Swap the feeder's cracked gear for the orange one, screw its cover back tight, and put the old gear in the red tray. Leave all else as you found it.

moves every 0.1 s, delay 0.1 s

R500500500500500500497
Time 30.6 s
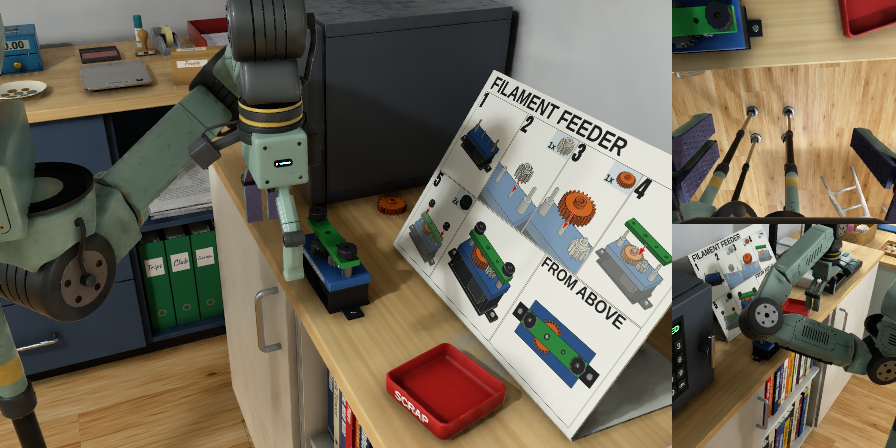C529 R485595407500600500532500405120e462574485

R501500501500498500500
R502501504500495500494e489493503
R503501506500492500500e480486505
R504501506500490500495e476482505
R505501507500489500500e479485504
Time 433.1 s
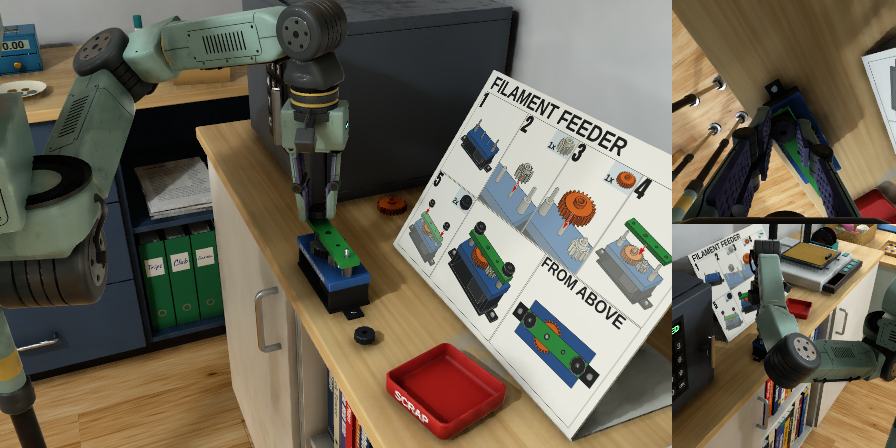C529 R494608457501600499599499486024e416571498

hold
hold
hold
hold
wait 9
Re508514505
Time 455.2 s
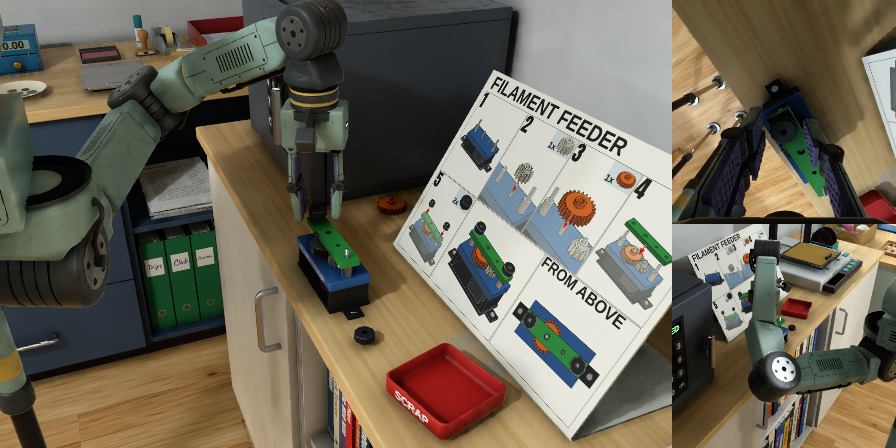C529 R494608457501600499599499487038e425587502

R500500500500510500500
R500500500500519500500
R500500500500522500500
R500500500500524499500
R500500500500524499500
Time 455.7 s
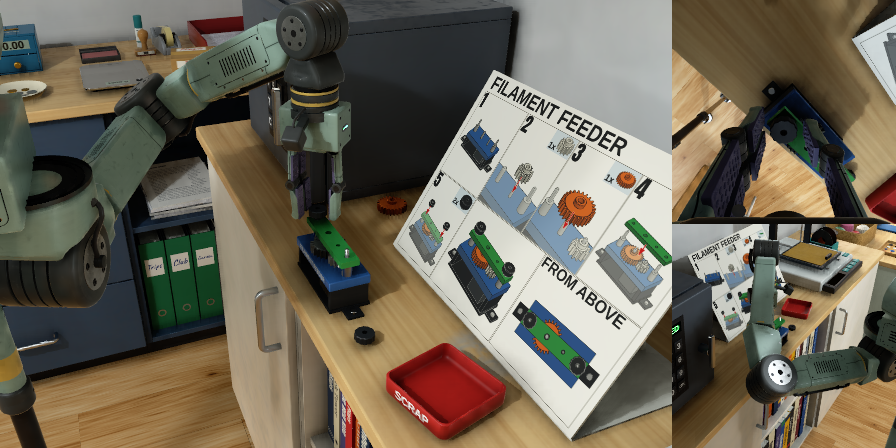C529 R494608457501600498592498461038e427590502

R500500500500524500500
R500500500500524500500
R500500499500523500500
R500500499500523500500
R500500500500523499500
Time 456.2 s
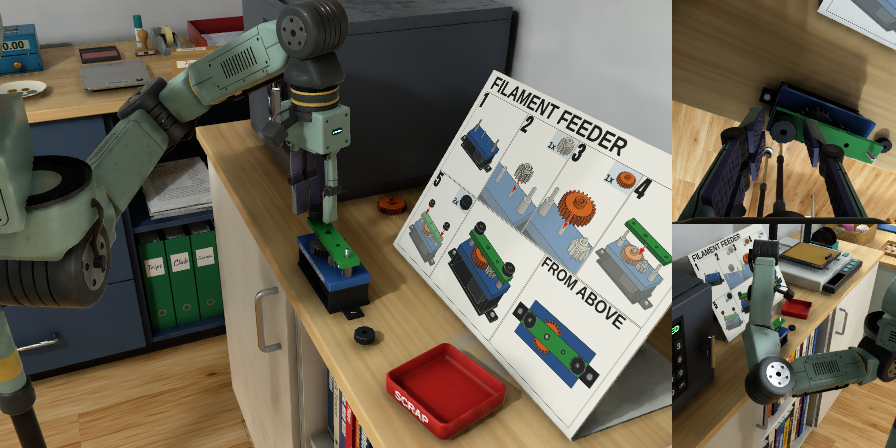C529 R494608457501600498565498424038e428592502

R500500501500523499500
R499500501501522500500
R499500500501514500500
hold
hold
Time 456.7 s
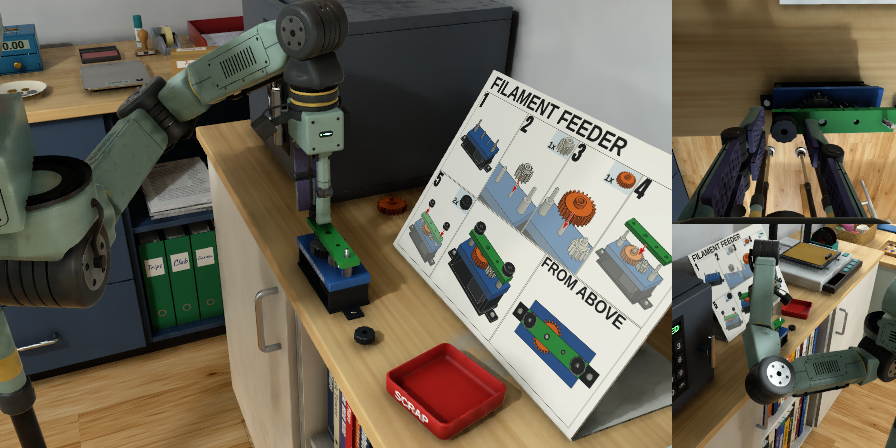C529 R494608457501600498536498407038e428591502

hold
hold
R501500500
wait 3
R500500500500500500462
hold
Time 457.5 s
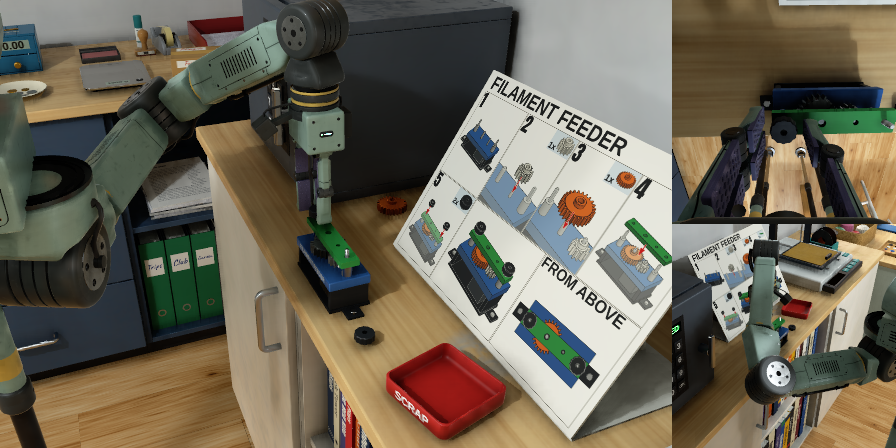C529 R494608457501600498536498407038e428591502

hold
hold
hold
hold
hold
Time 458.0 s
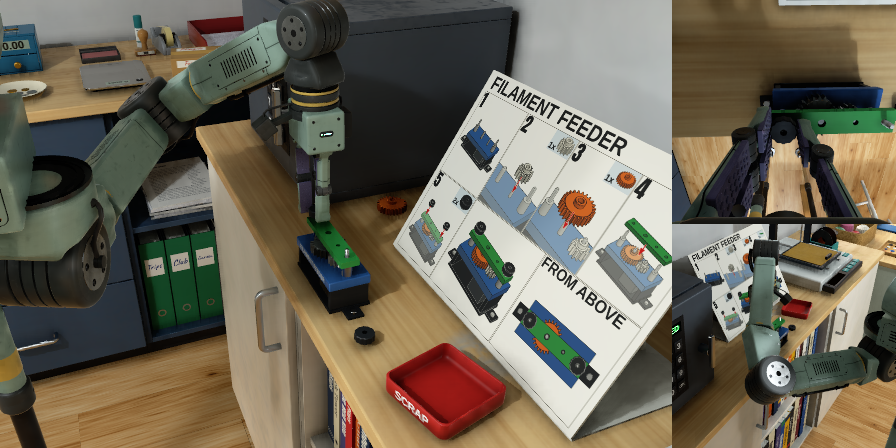C529 R494608457501600498536498407024e428591502

hold
hold
hold
hold
hold
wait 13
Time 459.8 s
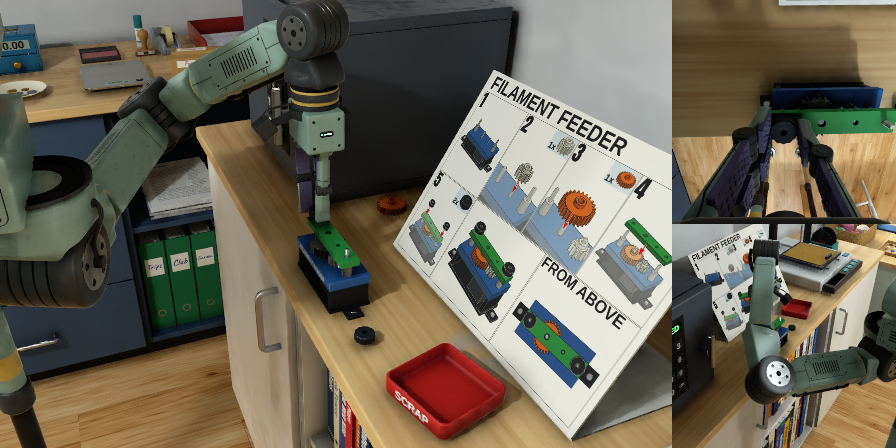C529 R494608457501600498536498407024e428591502

hold
hold
hold
R500499500e497494499
hold
R500500500
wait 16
R500500500500500500515
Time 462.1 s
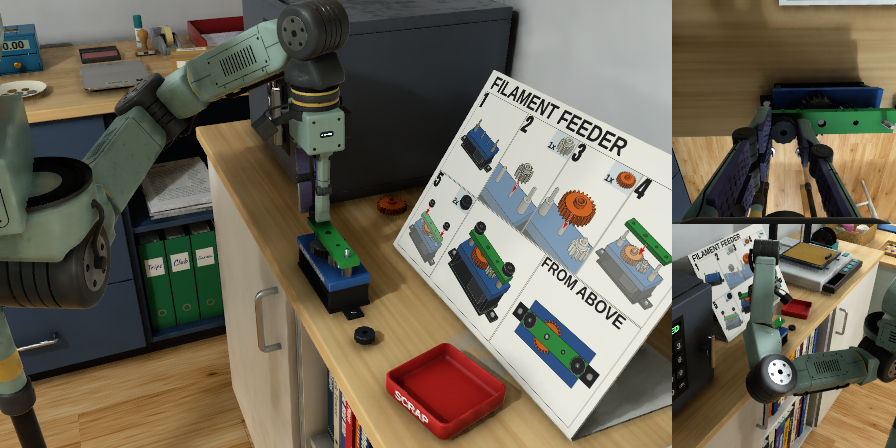C529 R494608457501600498536498407024e427590502

R500500500500500500514
hold
hold
hold
hold
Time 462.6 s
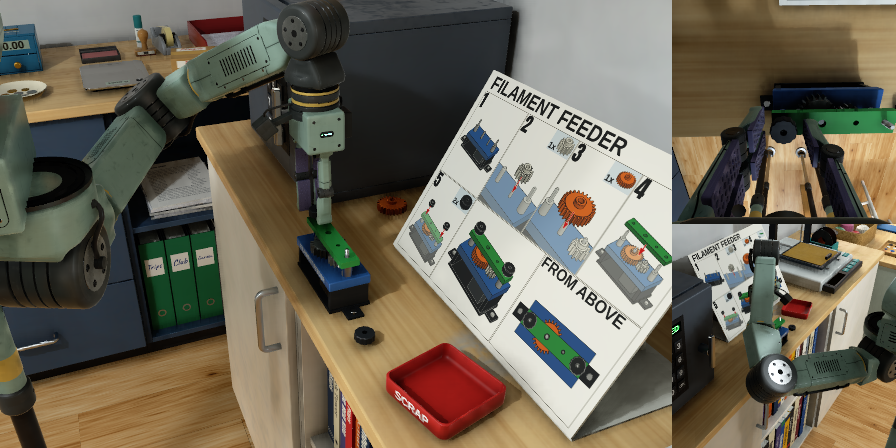C529 R494608457501600498536498407038e427590502

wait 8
R500500500500500500462
hold
hold
hold
hold
hold
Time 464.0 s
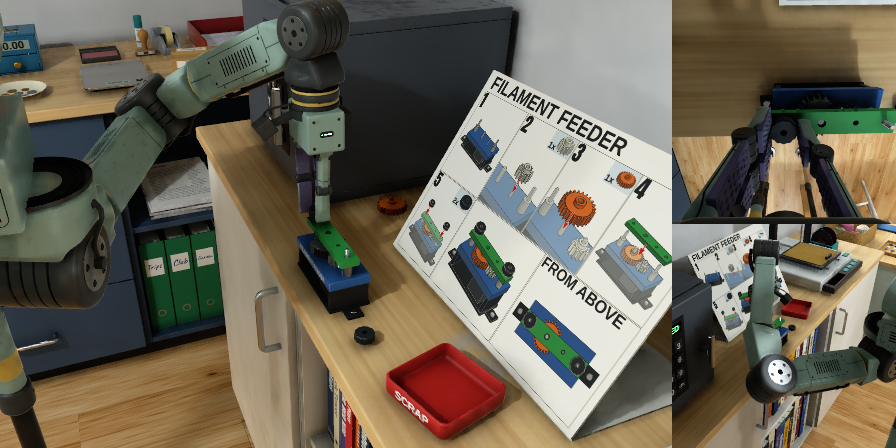C529 R494608457501600498536498407024e427590502

hold
hold
hold
hold
hold
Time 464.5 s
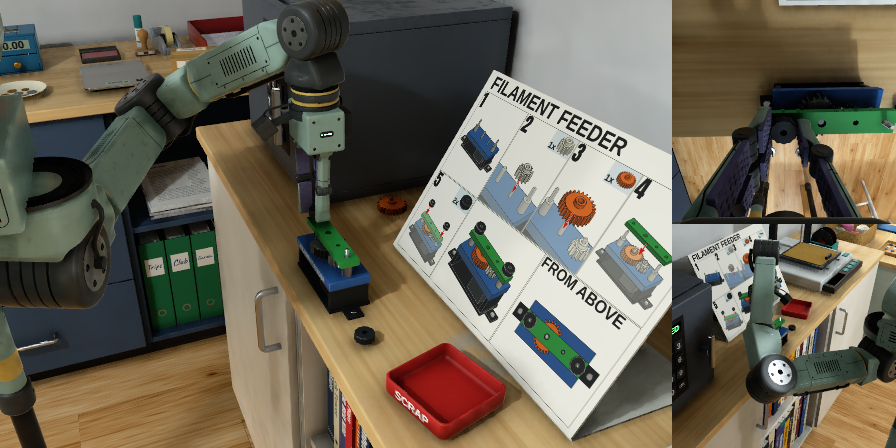C529 R494608457501600498536498407024e427590502

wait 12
R500500500500498500500
R500500500500492500500
R500500500500486500500
R500500500500484500500
R500500500499485500500
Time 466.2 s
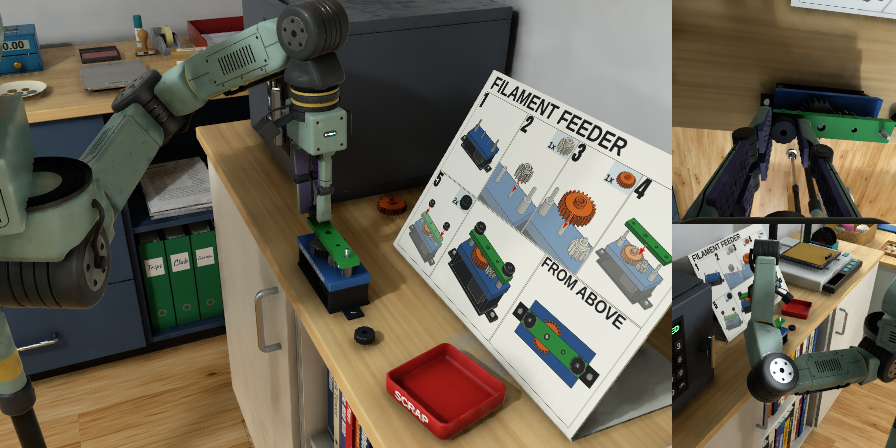C529 R494608457501600499549498413024e426589502

R500500500499485500500
R500500500500484501500
R500500500499485501500
R500500500499485500500
R500500500500485500500
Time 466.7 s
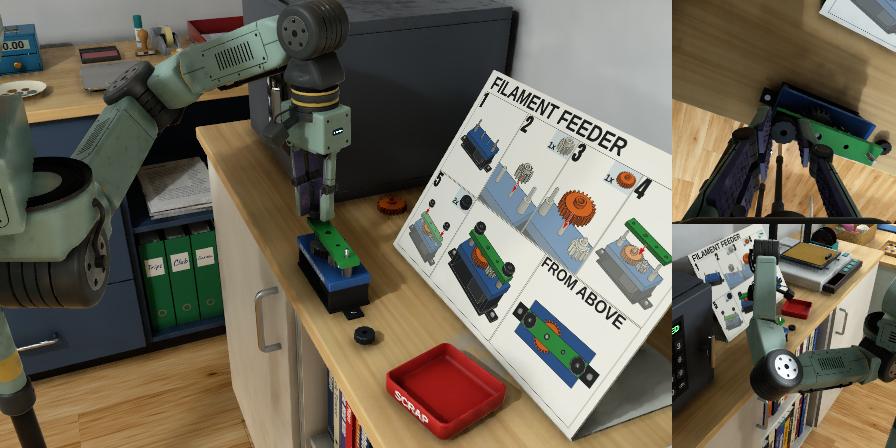C529 R494608457501600498572498430024e424585501

R500500500500484500500
R500500500499484500500
R500500499500485501500
R500500499500485501500
R500500499499485500500
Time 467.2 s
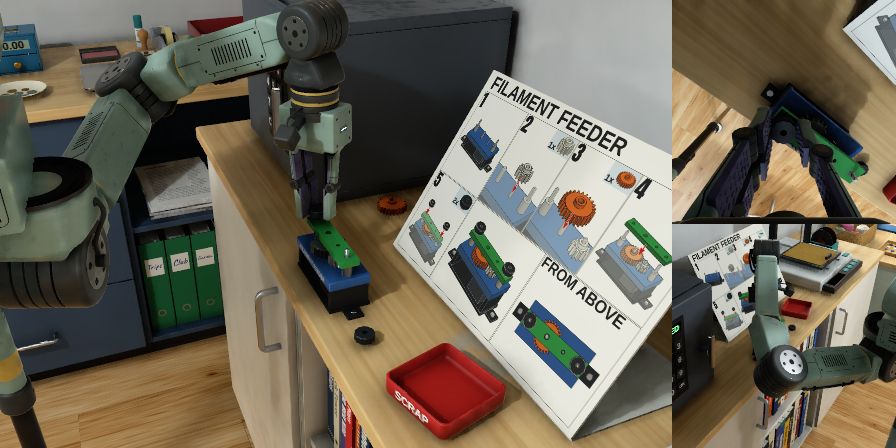C529 R494608457501600499589498454024e421581501

R500500500499485500500
R500500500499484501500
R500500500499485501500
R500500500500487500500
R500500500500493500500
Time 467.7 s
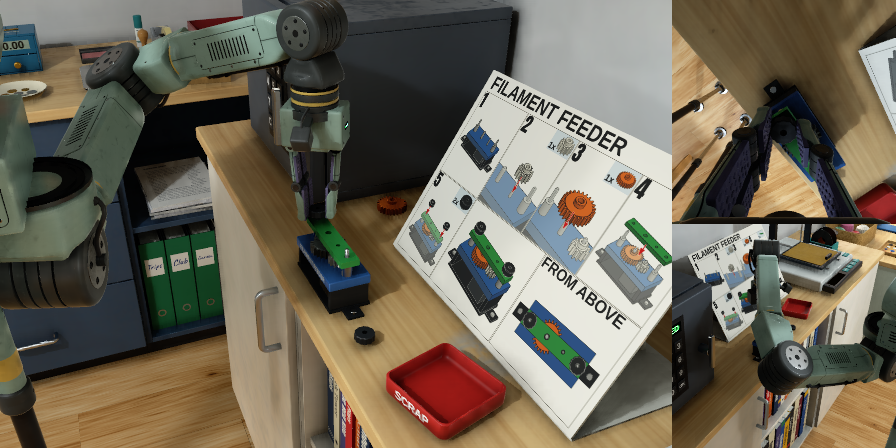C529 R494608457501600498598498481024e419577500

hold
hold
R500500500500500500514
hold
hold
hold
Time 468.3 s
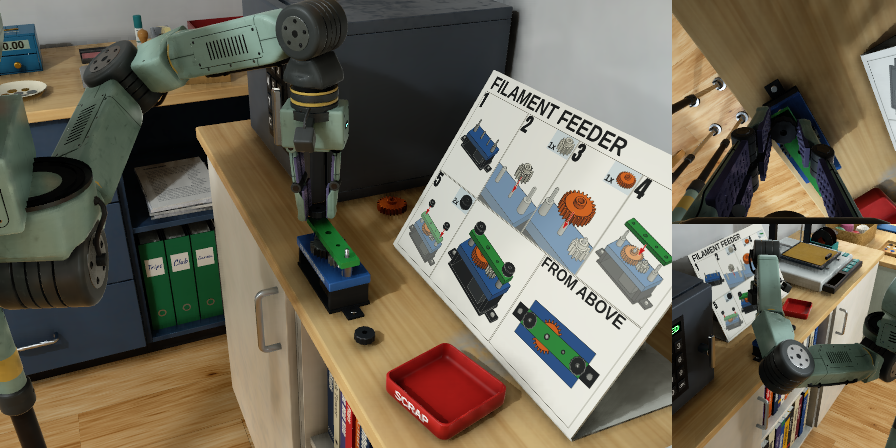C529 R494608457501600498599498485028e418577499

hold
hold
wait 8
R500500500500505500500
R500500500500517500500
R500500500500527500500
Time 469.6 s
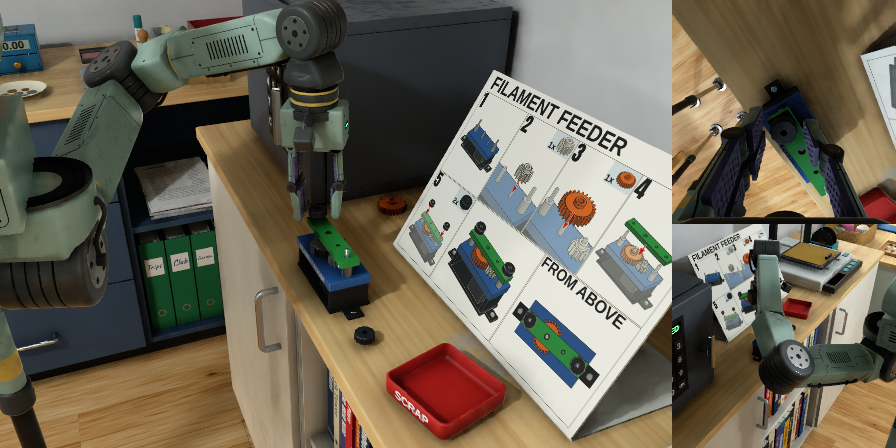C529 R494608457501600498598498482038e419577499

R500500500500530499500
R500500499500530499500
R500500499501531500500
R500501500501530500500
R499500500500530499500
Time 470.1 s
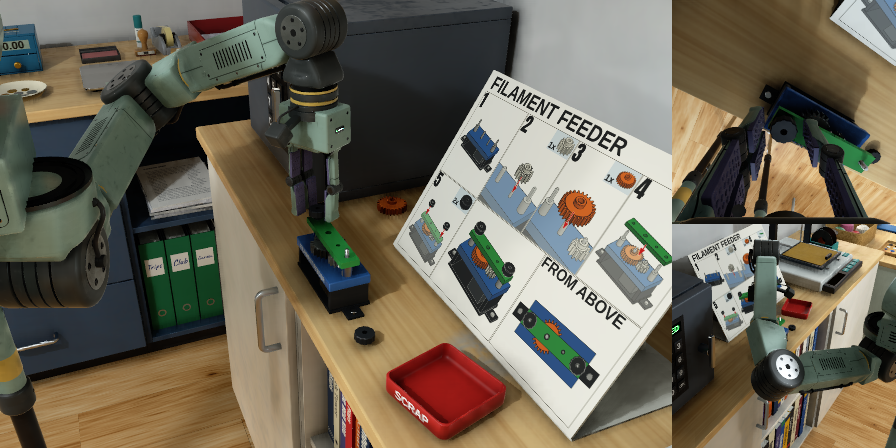C529 R494608457501600498575498433038e424585501

R499500500500531499500
R500500500501526500500
R501500500501514500500
hold
hold
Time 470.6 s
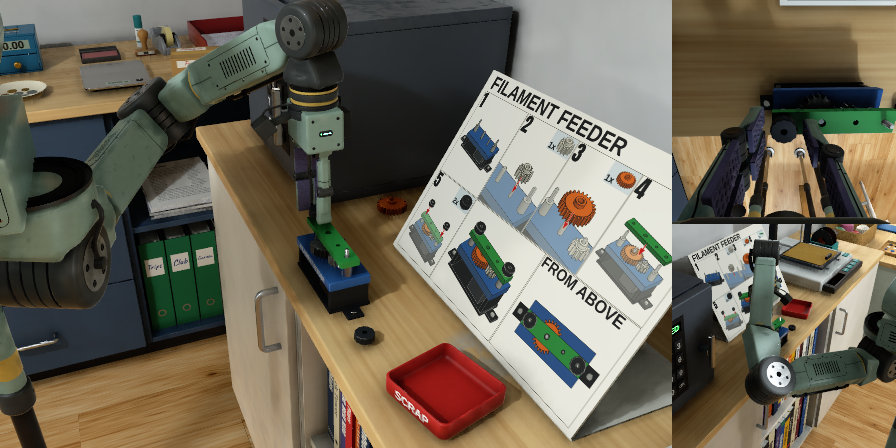C529 R494608457501600498536498407038e428592502

hold
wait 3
R500500500500500500462
hold
hold
hold
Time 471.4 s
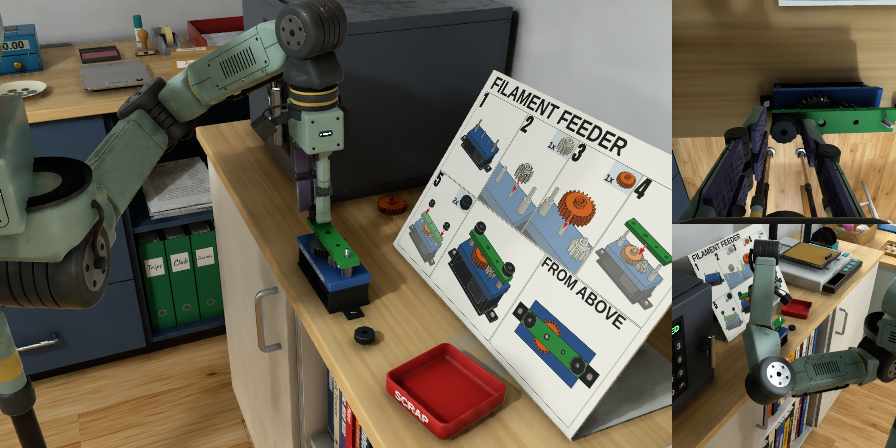C529 R494608457501600498536498407030e428592502

hold
hold
hold
hold
hold
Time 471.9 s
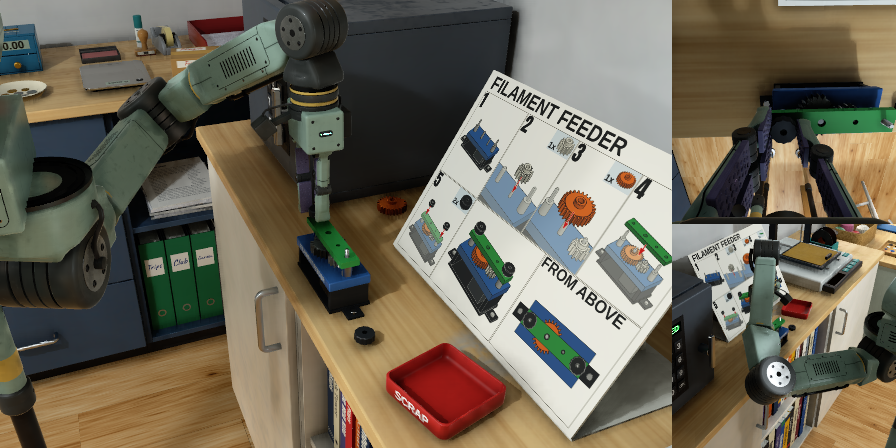C529 R494608457501600498536498407024e428592502

hold
hold
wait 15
R499500500500495501500
R499500500500483501500
R500500500500473501500
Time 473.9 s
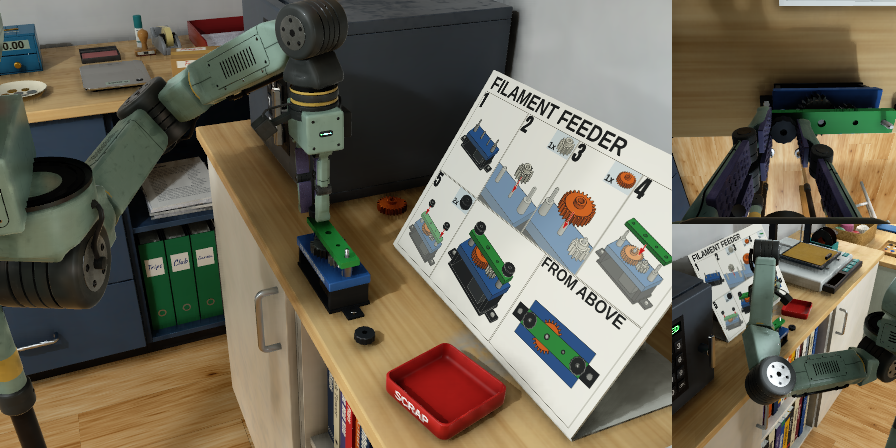C529 R494608457501600498538498408024e428591502

R500500500499470501500
R500500500499469501500
R500500500499469501500
R500500500499469501500
R500500500499469501500
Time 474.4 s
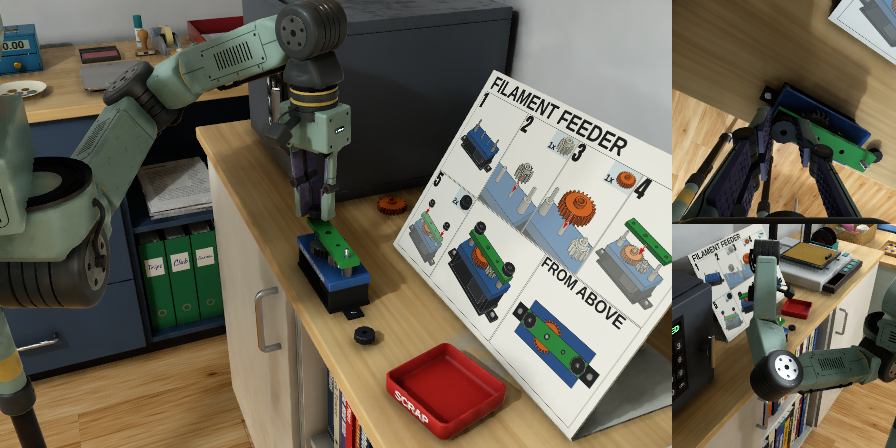C529 R494608457502600498581498441024e423584501

R500500500500469501500
R500500500500469501500
R500500500499469501500
R500500500499469501500
R500500500499474501500
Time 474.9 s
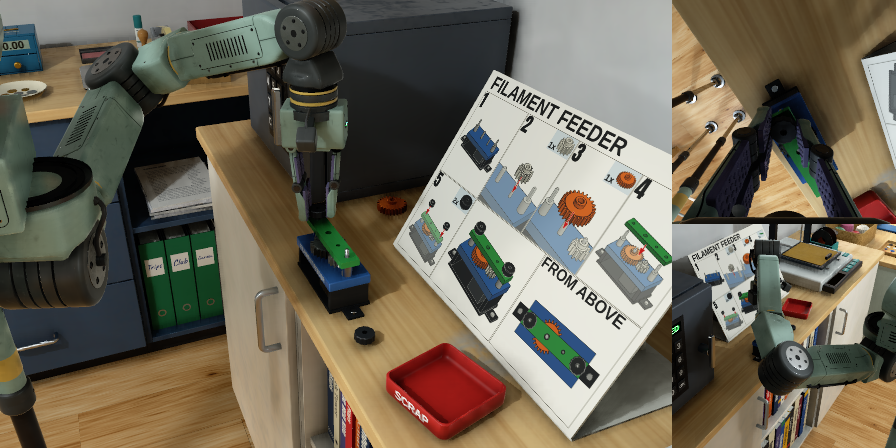C529 R494608457502600498600498495024e418577499

R500500500500486501500
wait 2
R500500500500500500500
hold
R500499501
hold
R500500500
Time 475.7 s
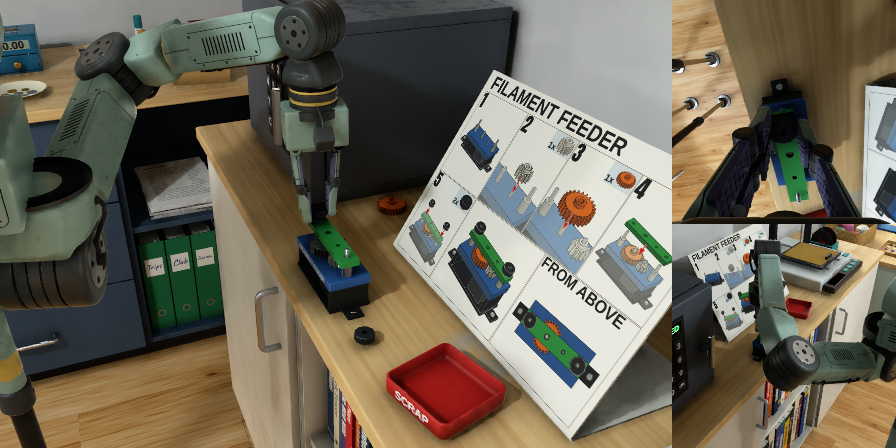C529 R494608457502600499598498520024e416573498

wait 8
R500500501
hold
hold
hold
hold
hold
R500500500
hold
hold
R500500500500500500515
R500500500500500500514
hold
hold
hold
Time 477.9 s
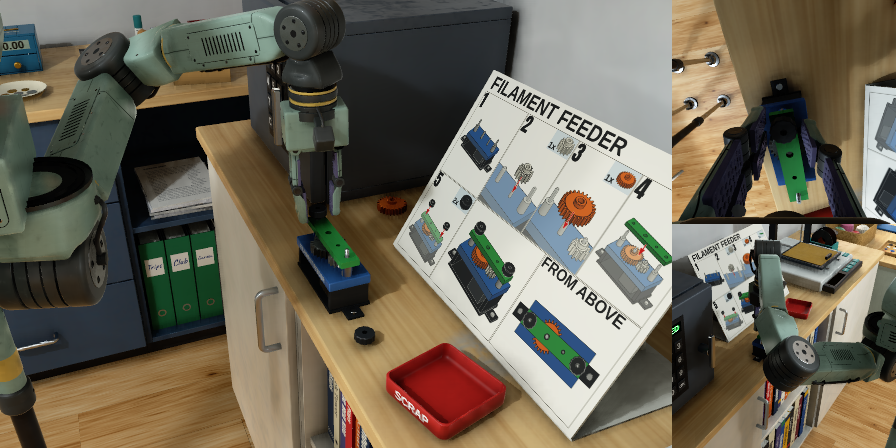C529 R494608457502600499598498520038e416573498

hold
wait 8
R500500500500505500500
R500500500500517500500
R500500500500527499500
R500500500500530499500
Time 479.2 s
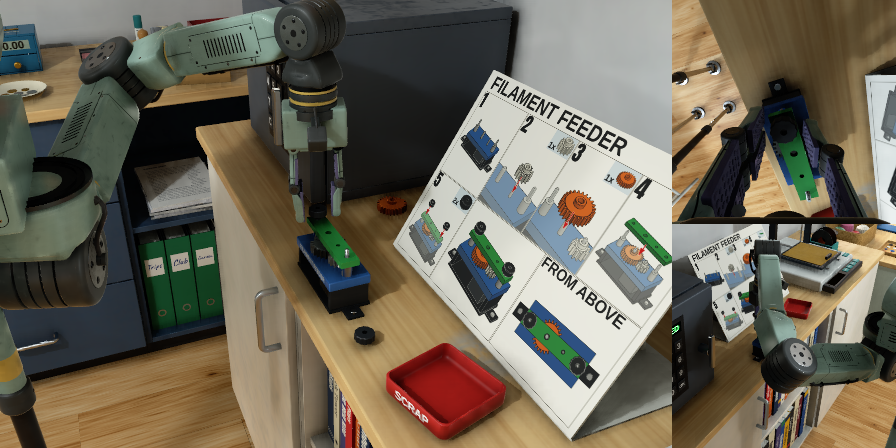C529 R494608457502600498600498503038e417575499

R500500500501530500500
R500500500501531500500
R500500499500531499500
R500500500500531499500
R500500500501531500500
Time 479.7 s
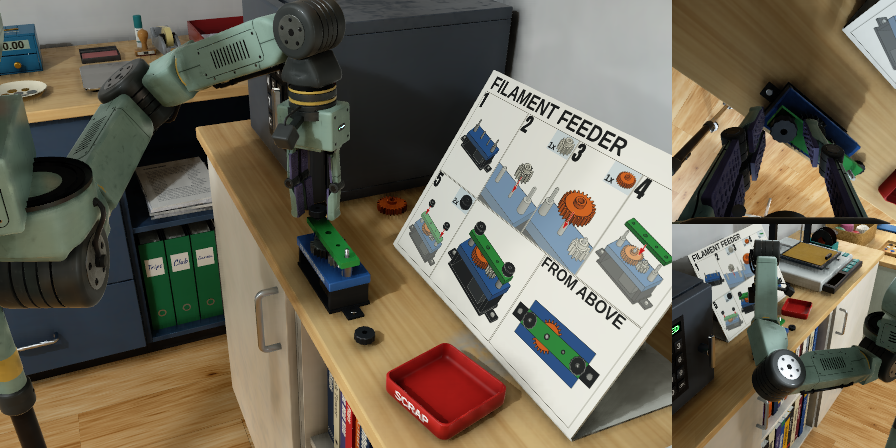C529 R494608457503600497585496448038e422584501

R500501499501526500500
R500501499500514500500
R500500500
hold
hold
hold
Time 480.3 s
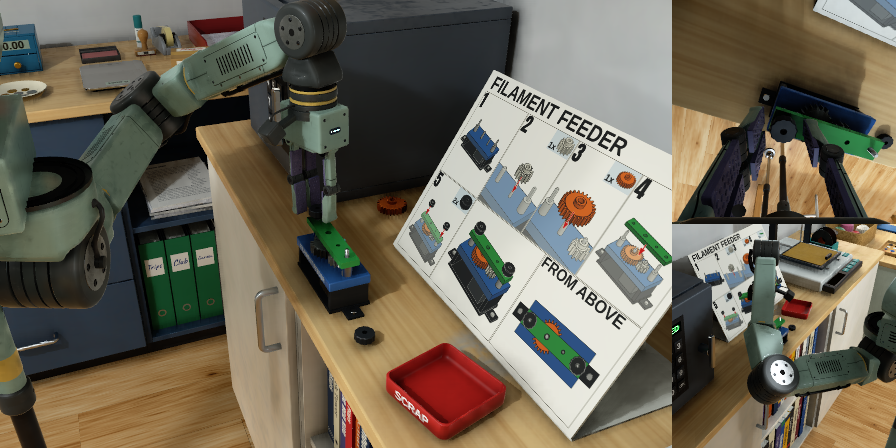C529 R494608457502600497566497425038e426589502

hold
hold
R500500500500500500462
hold
hold
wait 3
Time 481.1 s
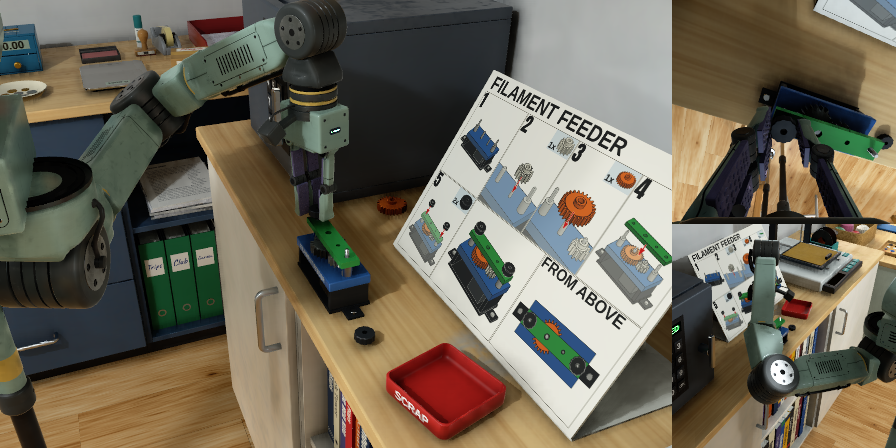C529 R494608457502600497566497425024e426589502

hold
hold
hold
hold
hold
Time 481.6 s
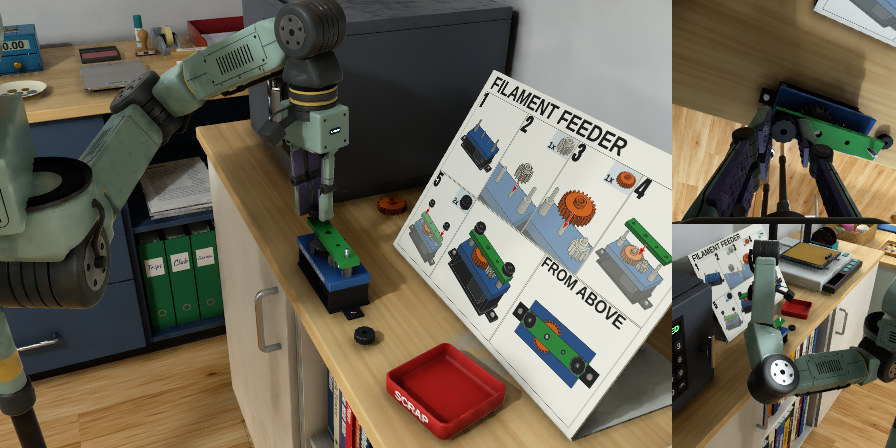C529 R494608457502600497566497425024e426589502

hold
hold
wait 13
R500500500500495500500
R500500500500484500500
R500500500500474500500
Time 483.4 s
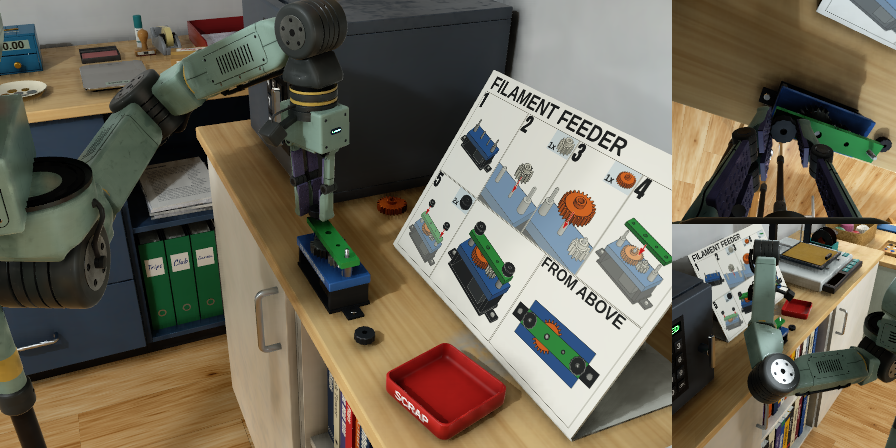C529 R494608457502600498571497429024e425589502

R500500500500470500500
R500500500499468501500
R500500500499468501500
R500500500500469501500
R500500500500470501500
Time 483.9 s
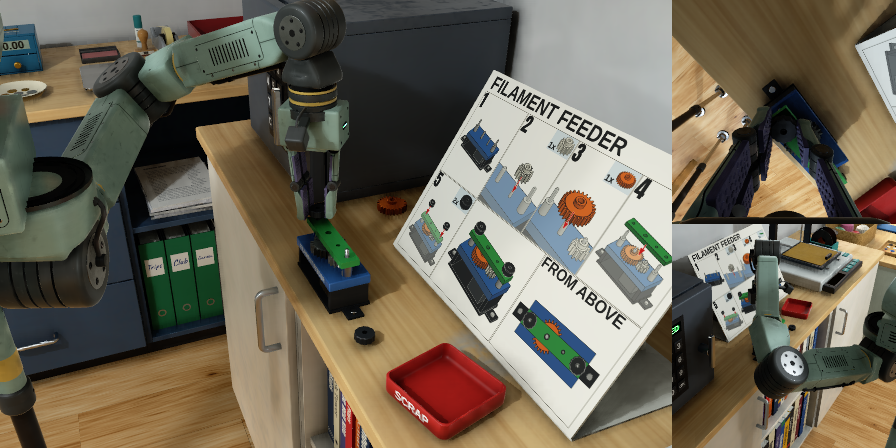C529 R494608457502600498598497479024e421581501

R500500500499470501500
R500500500499474501500
R500500500500485501500
hold
hold
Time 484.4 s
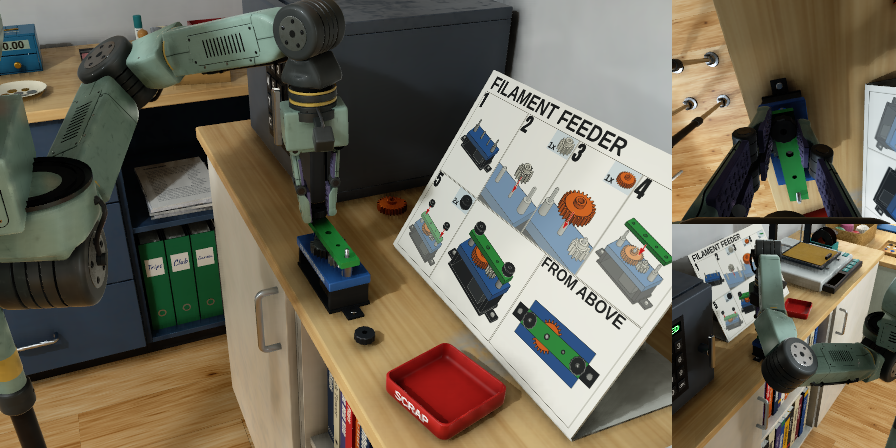C529 R494608457503600499598498520024e417575499

R500500500500500500500
hold
R500499500
hold
R500500500
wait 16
R500500500500500500514
hold
hold
hold
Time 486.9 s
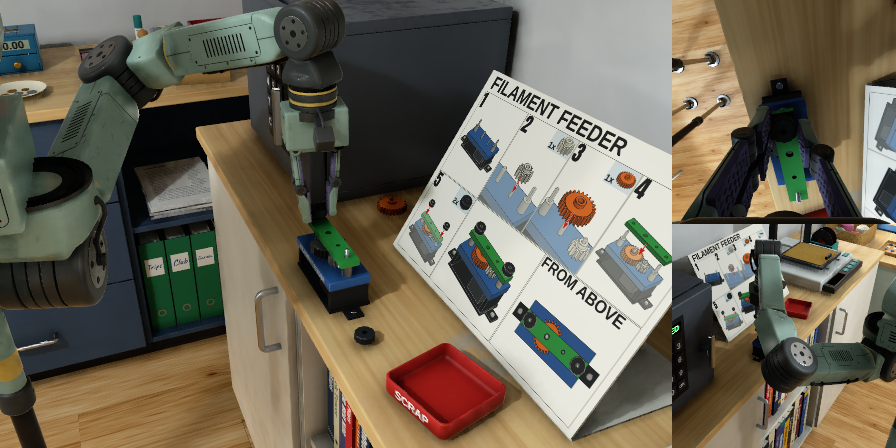C529 R494608457502600499598498520028e417575499

hold
hold
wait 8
R500500500500504500500
R500500500500515500500
R500500500500526499500
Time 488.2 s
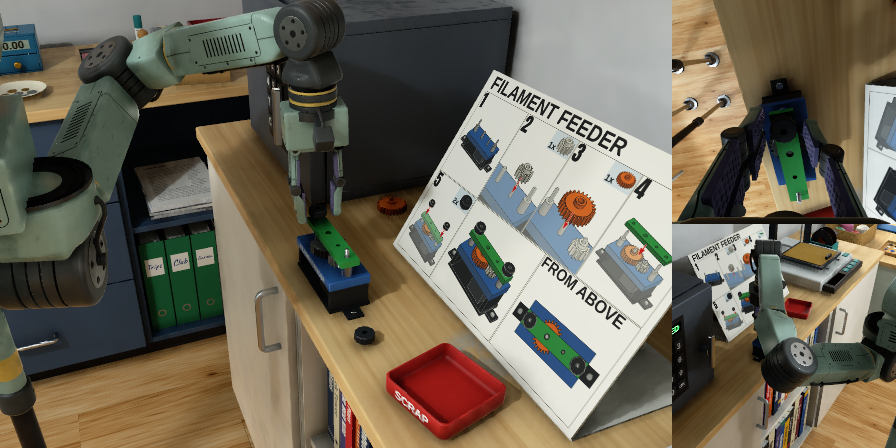C529 R494608457502600499598498518038e417575499

R500500500500531499500
R500500500501531500500
R500500500501531500500
R500500500500531500500
R500501500500530499500
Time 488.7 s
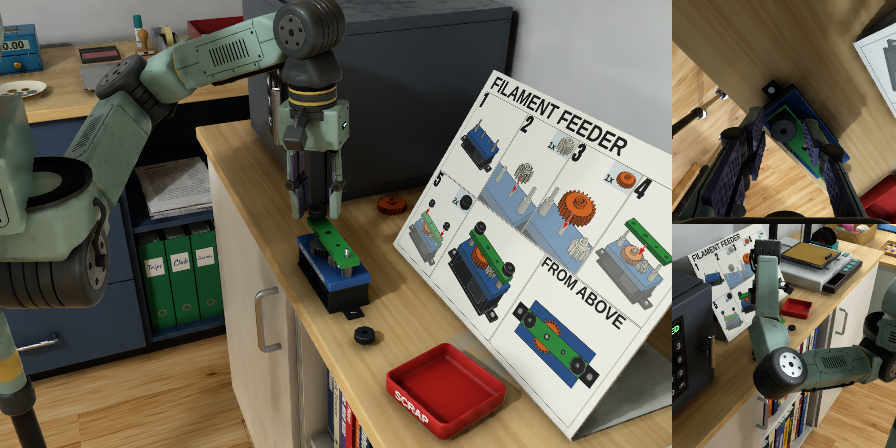C529 R494608457502600498593497465038e422583501

R500500500501531499500
R500500500501527500500
R501500500500515500500
R500500500500505500500
hold
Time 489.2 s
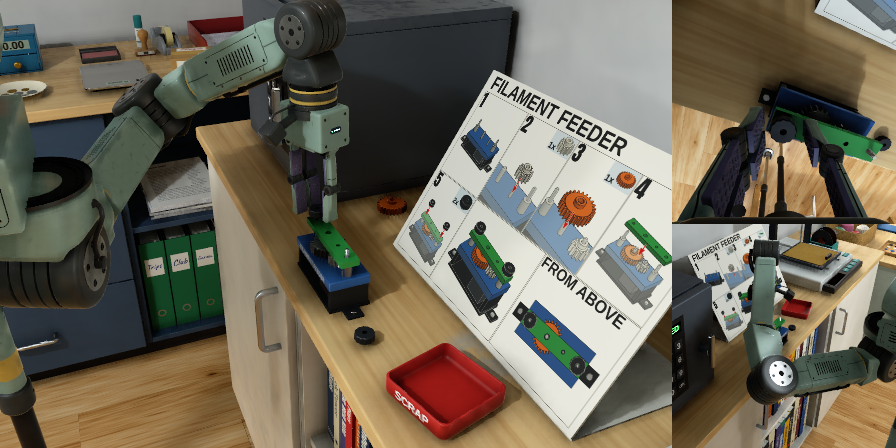C529 R494608457502600497567496426038e426590502

R500500500
hold
hold
hold
R500500500500500500462
hold
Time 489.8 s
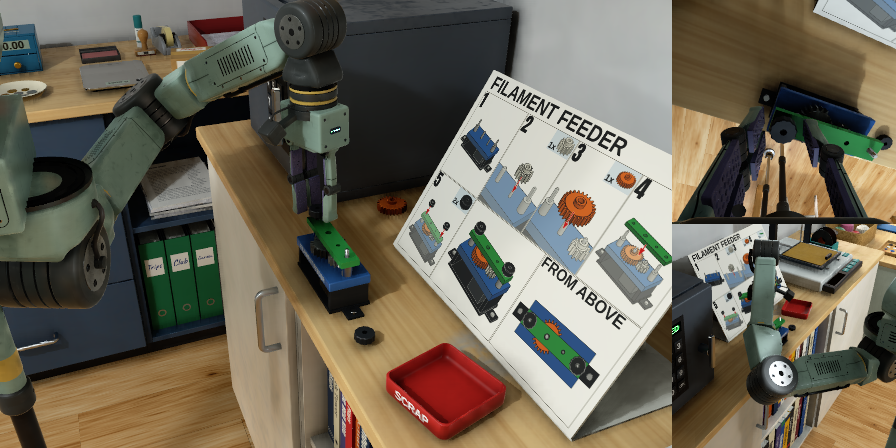C529 R494608457502600497566496425038e426590502

hold
hold
hold
hold
hold
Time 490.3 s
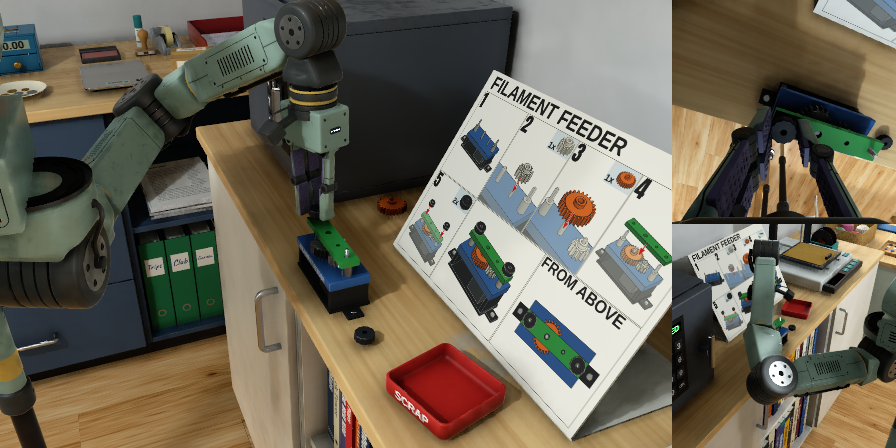C529 R494608457502600497566497425024e426590502

hold
hold
hold
hold
hold
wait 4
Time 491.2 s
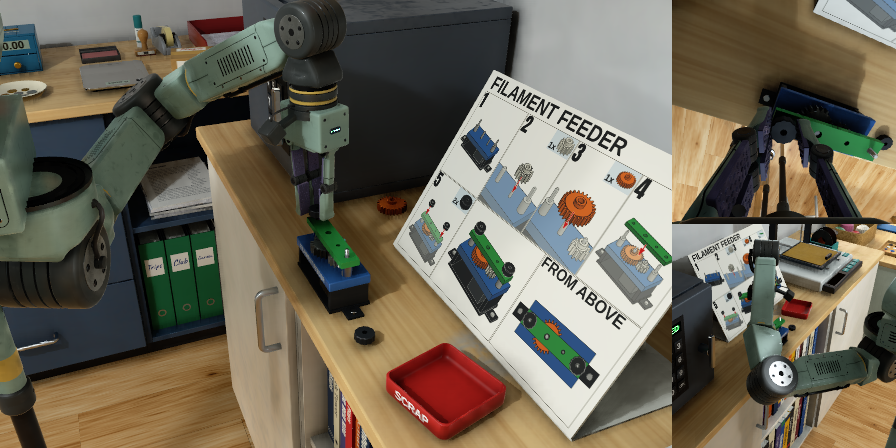C529 R494608457502600497566497425024e426590502

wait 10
R500500500500496500500
R500500500500484500500
R500500500499474500500
R500500500499470501500
R500500500499469501500
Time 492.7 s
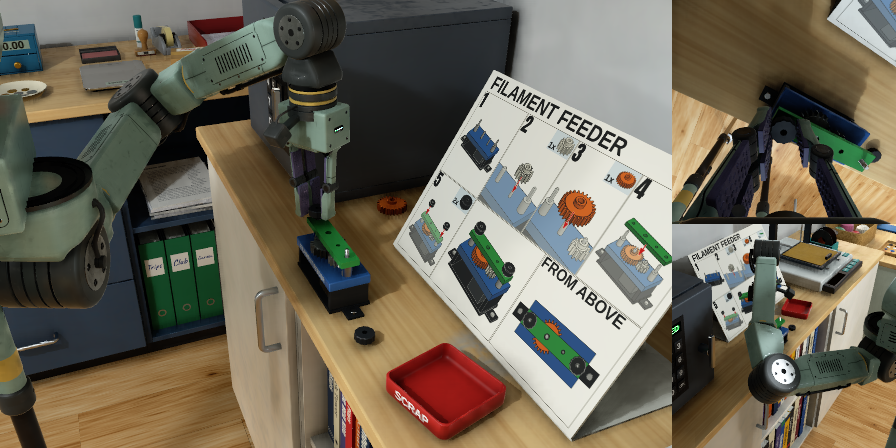C529 R494608457503600498581497441024e424588502

R500500500499469501500
R500500500500470501500
R500500500500469501500
R500500500499469501500
R500500500499472501500
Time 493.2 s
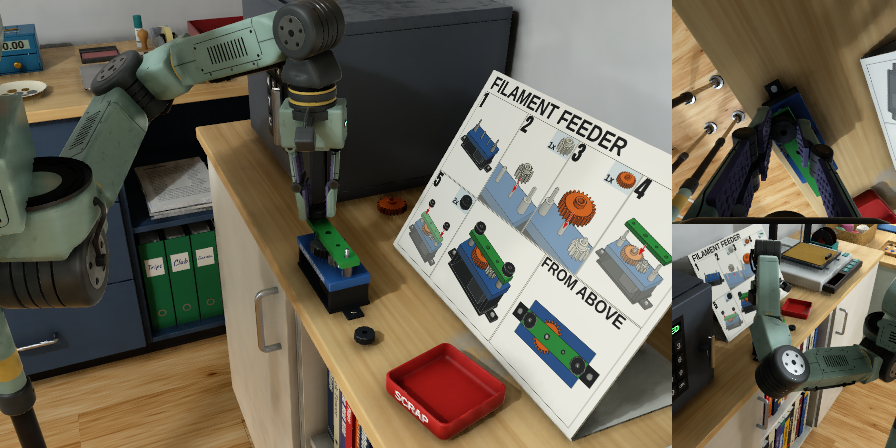C529 R494608457503600499600497494024e420580500

R500500500500485501500
hold
hold
R500500500500500500500
Re498496499
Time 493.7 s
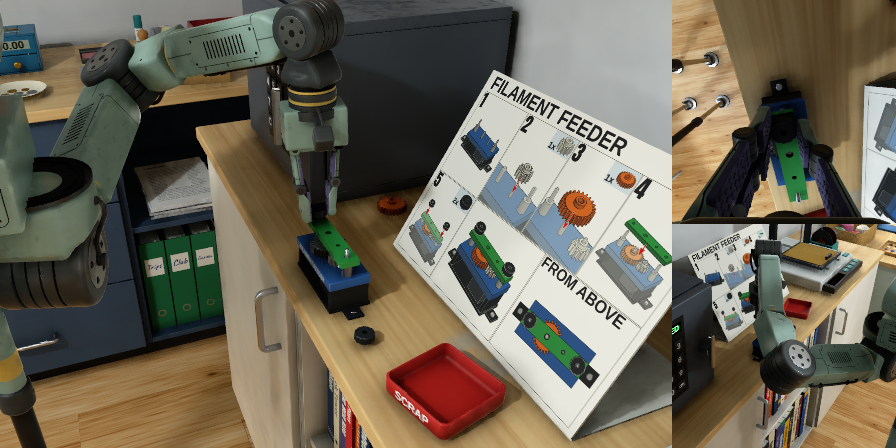C529 R494608457503600499598497520024e417576499

R500499500
Re496492497
R500500500e500500500
hold
hold
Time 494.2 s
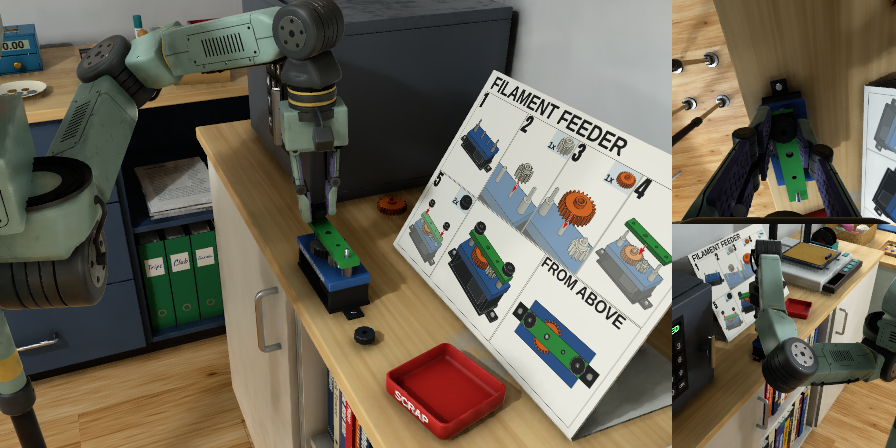C529 R494608457503600499598497520024e416574499

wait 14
R500500500500500500515
R500500500500500500514
hold
hold
hold
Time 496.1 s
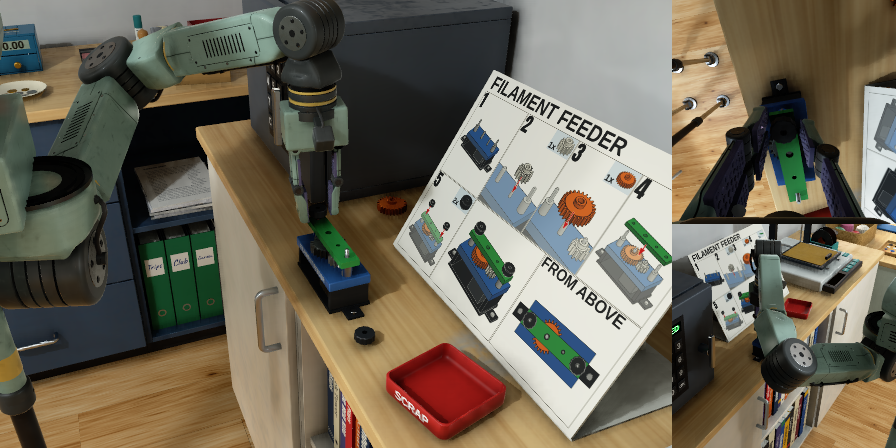C529 R494608457503600499598498520036e417575499

hold
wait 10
R499500500500500501500
R499500500499500501500
R500500500499500501500
hold
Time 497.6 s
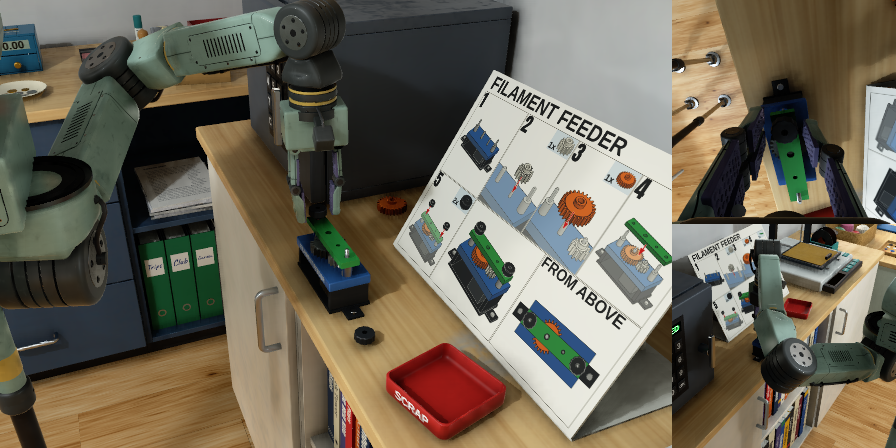C529 R494608457502600498598499520038e417575499

hold
hold
R500500500500507500500
R500500500500519500500
R501500500500528500500
R500500500501531500500
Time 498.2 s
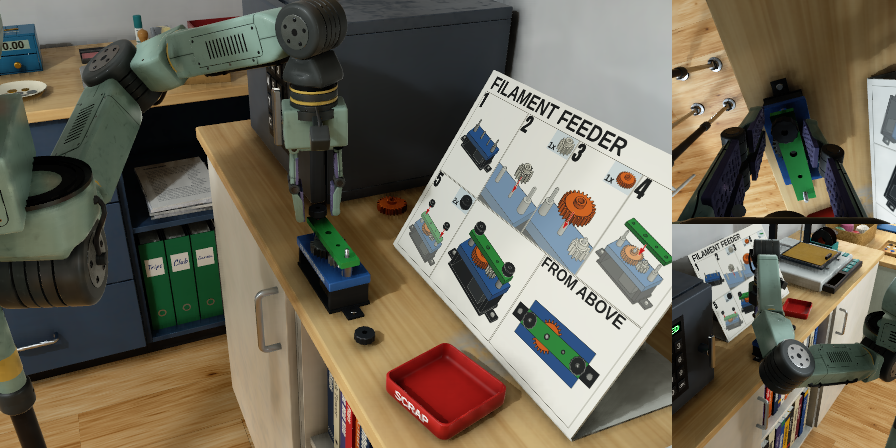C529 R494608457501600498600499507038e419577500

R500500499501531499500
R500500499500531499500
R500500500500531500500
R500500500500531500500
R500500499501531499500
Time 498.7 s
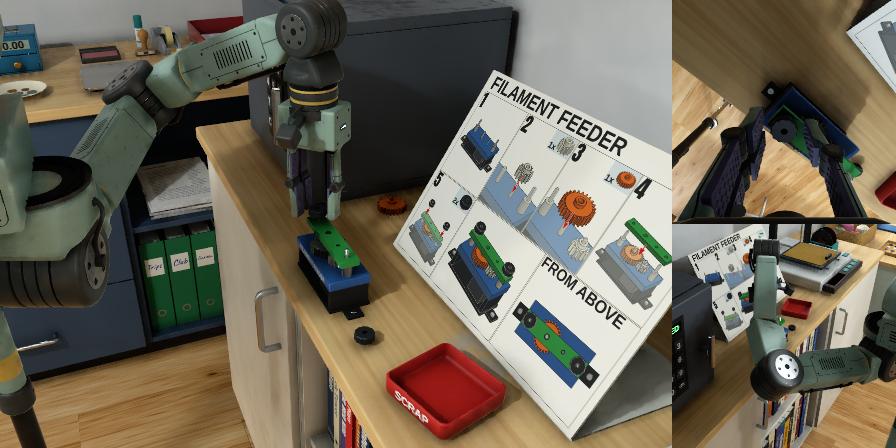C529 R494608457501600498587498451038e424585501

R500501500501523499500
R500501500500511500500
R500500500
hold
hold
